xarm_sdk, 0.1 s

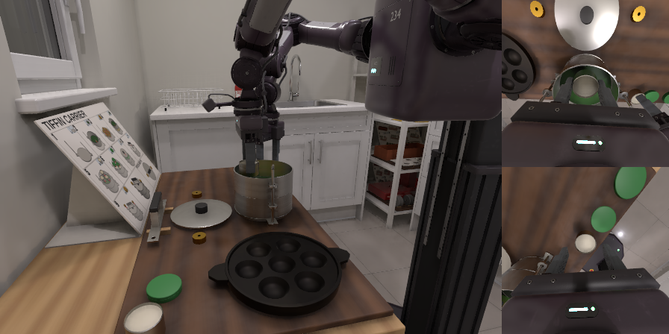R 379 -191 861, 0 0 -100, -66 -75 0, 66. L 437 8 914, 0 0 -100, 15 -99 0, 46. Base. Camera 428 645 1115, 1 -95 -31, -100 0 -2
right.set_servo_cartesian([379.3, -191.1, 860.6, -179.9, 0.2, -41.4])
right.set_gripper_position(513)
left.set_servo_cartesian([437.5, 8.0, 913.8, -179.9, 0.1, 8.9])
left.set_gripper_position(359)
base.move(0.0, 0.0, 0.0)

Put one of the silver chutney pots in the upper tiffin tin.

right.set_servo_cartesian([378.9, -190.9, 857.2, -179.9, 0.2, -41.4])
left.set_servo_cartesian([437.4, 7.8, 909.6, -179.9, 0.1, 8.9])
left.set_gripper_position(330)
base.move(-0.1, 0.1, 0.0)
